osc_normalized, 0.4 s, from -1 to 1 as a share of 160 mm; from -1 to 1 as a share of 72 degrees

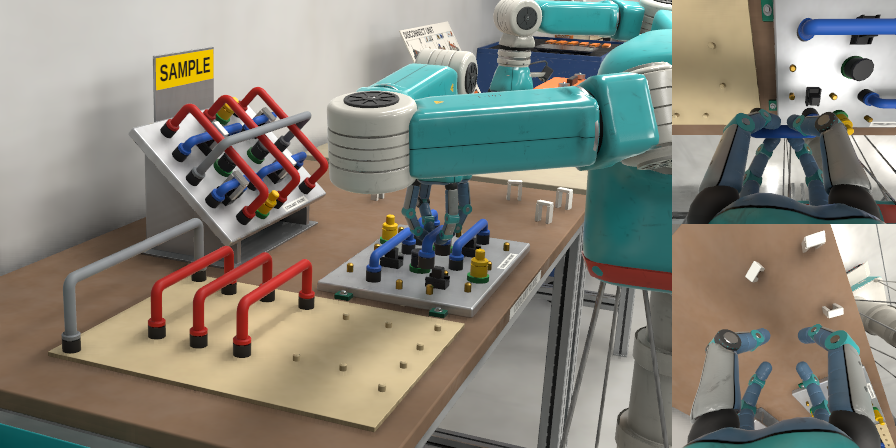R 372 -401 145, 0 0 -100, -23 97 0, 45, tips 0 -29 123, 29 0 123, 0 30 123, -30 0 123. L 321 167 101, 0 1 -100, 71 -70 -1, 15, tips 0 14 121, 14 0 121, 0 -15 121, -15 0 121. Base. Camera -67 1396 477, 38 -88 -27, -91 -41 3

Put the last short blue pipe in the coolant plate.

[0.000, 0.000, 0.000, 0.000, 0.000, 0.000, 0.28, 0.000, 0.000, 0.000, 0.000, 0.000, 0.000, 0.000, 0.000, 0.000, 0.000, 0.000, 0.000, 0.041, -0.267, -0.123, 0.000, 0.000, 0.000, 0.99, 0.000, 0.000, 0.000, 0.000, 0.000, 0.000, 0.000, 0.000, 0.000, 0.000, 0.000, 0.000, 0.000, 0.000, 0.000]
